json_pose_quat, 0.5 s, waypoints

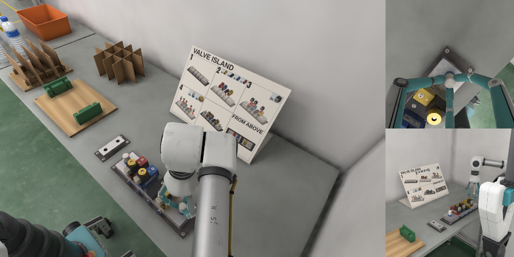R 392 -359 76, -1 0 -100, -99 -17 1, 17, tips 0 -15 199, 15 7 200, -12 7 199. Base. Camera 215 -532 696, 51 42 -75, 65 -76 2
{"arm": {"position": [0.392, -0.359, 0.076], "rotation": [0.004, 0.765, -0.644, -0.007], "gripper": 0.017, "thumb": [0.000, -0.015, 0.199], "index": [0.015, 0.007, 0.200], "middle": [-0.012, 0.007, 0.199]}, "base": [0.000, 0.000, 0.000]}

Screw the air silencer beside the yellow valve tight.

{"arm": {"position": [0.391, -0.359, 0.077], "rotation": [0.005, 0.763, -0.646, -0.003], "gripper": 0.020, "thumb": [0.000, -0.017, 0.200], "index": [0.016, 0.008, 0.200], "middle": [-0.013, 0.008, 0.199]}}
